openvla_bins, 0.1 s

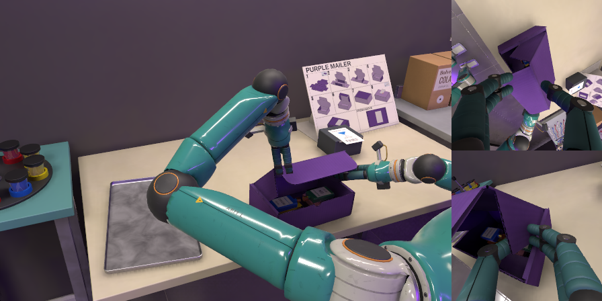R 330 71 1128, -74 11 67, 66 -9 75, 1, tips 0 -9 145, 12 9 146, -12 10 147. L 143 21 970, 22 64 74, 3 -76 65, 45, tips 0 32 145, 12 -30 147, -12 -30 147. Base. Camera 713, -1 -88 -48

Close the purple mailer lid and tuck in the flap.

128 128 128 128 128 128 0 128 128 128 128 128 128 128 128 128 143 123 136 120 111 115 101 128 129 128 128 127 128 128 127 128 128 128 128
